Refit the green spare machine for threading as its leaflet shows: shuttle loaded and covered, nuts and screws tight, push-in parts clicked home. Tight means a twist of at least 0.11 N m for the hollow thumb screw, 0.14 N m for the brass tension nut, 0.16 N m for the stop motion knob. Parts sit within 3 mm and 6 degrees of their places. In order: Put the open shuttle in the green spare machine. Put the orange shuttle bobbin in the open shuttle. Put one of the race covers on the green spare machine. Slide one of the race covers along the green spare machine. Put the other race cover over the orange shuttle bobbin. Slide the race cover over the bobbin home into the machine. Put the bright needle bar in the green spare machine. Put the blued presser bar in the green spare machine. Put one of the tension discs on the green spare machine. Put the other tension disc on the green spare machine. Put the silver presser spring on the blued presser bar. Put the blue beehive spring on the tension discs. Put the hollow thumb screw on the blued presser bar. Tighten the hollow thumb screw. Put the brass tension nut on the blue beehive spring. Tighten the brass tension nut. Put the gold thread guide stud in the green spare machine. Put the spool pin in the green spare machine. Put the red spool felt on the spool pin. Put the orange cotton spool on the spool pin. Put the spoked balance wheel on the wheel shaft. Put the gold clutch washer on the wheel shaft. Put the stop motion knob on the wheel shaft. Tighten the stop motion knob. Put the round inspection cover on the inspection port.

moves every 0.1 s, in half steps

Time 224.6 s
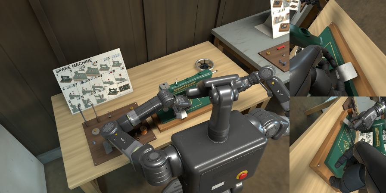C548 R601734455479586546409499459010t515529624i515564625m506543575r490540566l478539559e665725387 L530744434496599515409503459020t517478607i517430608m506455564r490458557l479459552e442715383

hold
L498498498
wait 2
L498502498
L498506500
L496508500
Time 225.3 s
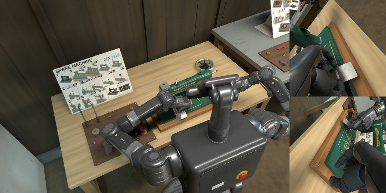C548 R601734455479586546409499459010t515529624i515564625m506543575r490540566l478539559e665725387 L530746434496599515409503459020t517478607i517430608m506455564r490458557l479459552e442715382

L496508500500502500500
L496510502
L498510502
L498508502
L496508502
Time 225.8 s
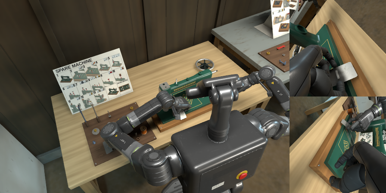C548 R601734455479586546409499459010t515529624i515564625m506543575r490540566l478539559e665725387 L529748435496599515409503460020t517478607i517430608m506455564r490458557l479459552e442716382

hold
hold
hold
hold
hold
hold
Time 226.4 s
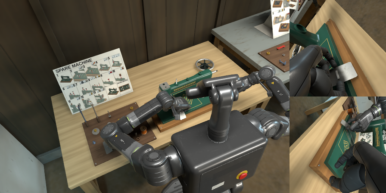C548 R601734455479586546409499459010t515529624i515564625m506543575r490540566l478539559e665725387 L529749435496599515409503460020t517478607i517430608m506455564r490458557l479459552e441717381

L500500498
hold
L500502498
hold
L498500498
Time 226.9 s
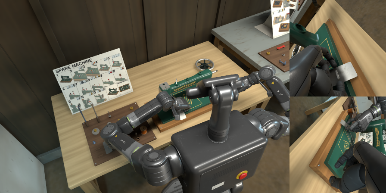C548 R601734455479586546409499459010t515529624i515564625m506543575r490540566l478539559e665725387 L529750435496599515409503460020t517478607i517430608m506455564r490458557l479459552e442717381

L498500498
L500500498
L500500498
L500502498
hold
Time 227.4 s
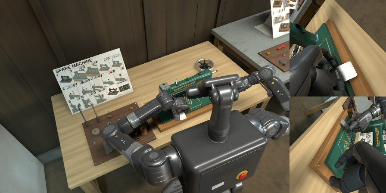C548 R601734455479586546409499459010t515529624i515564625m506543575r490540566l478539559e665725387 L529750435496599515409503460020t517478607i517430608m506455564r490458557l479459552e442717381

L498502498
hold
L498502498
L498498498
hold
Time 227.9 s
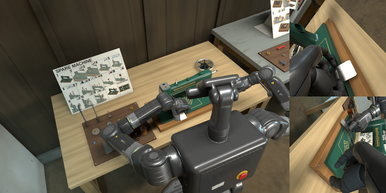C548 R601734455479586546409499459010t515529624i515564625m506543575r490540566l478539559e665725387 L529750435496599515409503460020t517478607i517430608m506455564r490458557l479459552e442717381

hold
hold
hold
hold
L500498500
L500498502t499498499i501505499
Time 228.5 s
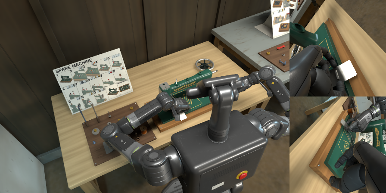C548 R601734455479586546409499459010t515529624i515564625m506543575r490540566l478539559e665725387 L529750435496599515409503460020t517478607i517430608m506455564r490458557l479459552e442717381

Lt499499500i500502500
L498498500t500501500i500499500
Lt500502500i500498500
Lt500503500i500497500
Lt500503500i500497500
